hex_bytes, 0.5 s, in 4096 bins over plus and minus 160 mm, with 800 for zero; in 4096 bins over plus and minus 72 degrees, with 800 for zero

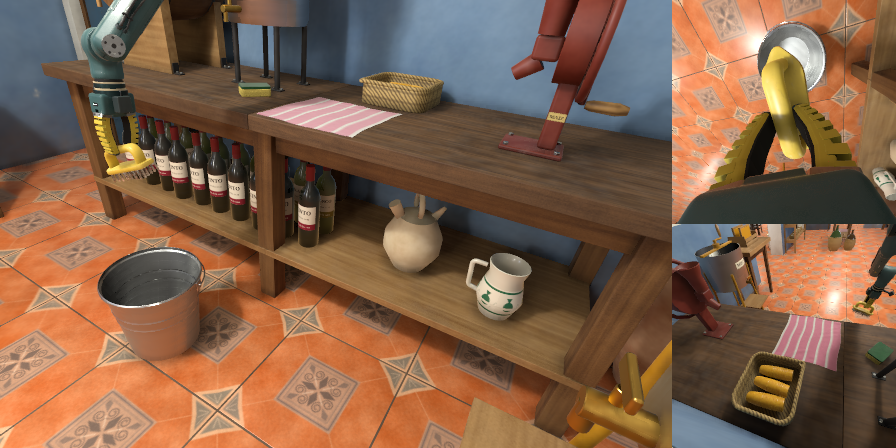R -502 346 866, 1 99 -12, 50 10 86, 24. Base. Camera 980, 3 51 86, 100 -7 0

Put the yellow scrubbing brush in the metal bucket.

82D83AA44800800800C8F7FD7FD800
